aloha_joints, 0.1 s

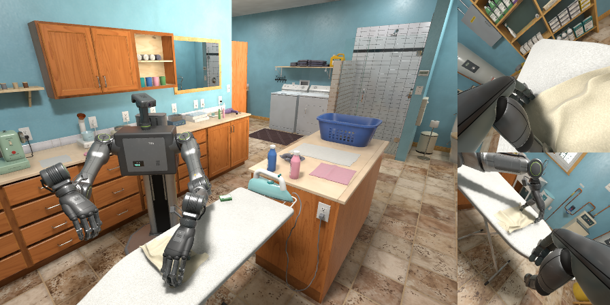R joints 72 10 67 41 -102 -28, 798 -50 1003, 4 -2 -100, 50 86 0, 28, tips 18 33 148, 25 78 149, 4 78 149, -15 79 145, -33 81 130. L joints 66 24 49 36 -79 -26, 906 288 896, 6 4 -100, -87 50 -3, 101, tips 20 12 146, 25 -107 149, 5 -107 149, -15 -110 145, -32 -109 129. Torso joints 589. Camera 1574 434 1611, -93 6 -36, 7 100 -1
[1.158, 0.424, 0.851, 0.629, -1.379, -0.460, 0.89, 0.020, 0.012, 0.146, 0.025, -0.107, 0.149, 0.005, -0.107, 0.149, -0.015, -0.110, 0.145, -0.032, -0.109, 0.129, 1.264, 0.172, 1.170, 0.719, -1.779, -0.489, 0.24, 0.018, 0.033, 0.148, 0.025, 0.078, 0.149, 0.004, 0.078, 0.149, -0.015, 0.079, 0.145, -0.033, 0.081, 0.130, 0.589]

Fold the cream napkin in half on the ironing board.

[1.146, 0.424, 0.861, 0.631, -1.377, -0.459, 1.00, 0.019, 0.015, 0.146, 0.025, -0.118, 0.149, 0.005, -0.118, 0.149, -0.015, -0.117, 0.145, -0.033, -0.116, 0.126, 1.266, 0.173, 1.165, 0.720, -1.777, -0.491, 0.24, 0.018, 0.032, 0.147, 0.025, 0.078, 0.149, 0.004, 0.078, 0.149, -0.015, 0.079, 0.145, -0.033, 0.081, 0.130, 0.589]
